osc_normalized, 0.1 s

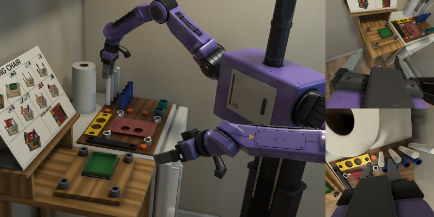R 250 -777 1041, 8 -10 -99, -78 -63 0, 46. L 474 45 1140, 20 -79 -57, -97 -24 0, 94. Base. Camera 1059 784 1735, -53 -72 -44, -82 56 7

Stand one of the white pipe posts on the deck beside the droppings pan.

[-0.003, 0.006, -0.003, 0.000, 0.000, 0.000, 0.02, 0.000, 0.000, 0.000, 0.000, 0.000, 0.000, -1.00, 0.000, 0.000, 0.000]
